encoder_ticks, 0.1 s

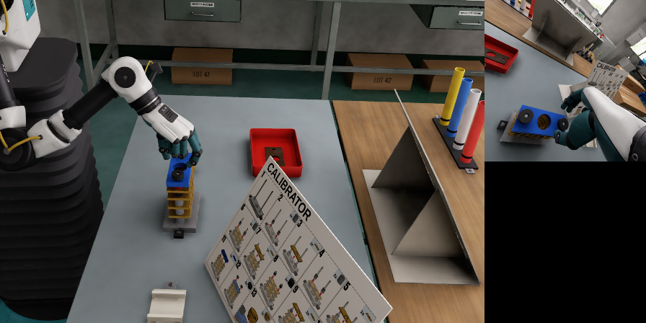R joints 10 30 121 13 -95 32, 449 -371 994, 0 0 -100, 92 -39 0, 44, tips 15 18 124, 23 76 126, 7 77 125, -10 40 66, -21 39 60. Torso joints 400. Base. Camera 498 -1347 1683, 8 81 -58, 100 -8 3
2163,2387,3422,2200,962,2417,44,15,18,124,23,76,126,7,77,125,-10,40,66,-21,39,60,400,0,0,2048

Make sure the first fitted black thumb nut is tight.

2143,2441,3436,2305,1014,2368,44,15,17,124,23,76,126,7,77,125,-10,41,66,-21,39,60,400,0,0,2048
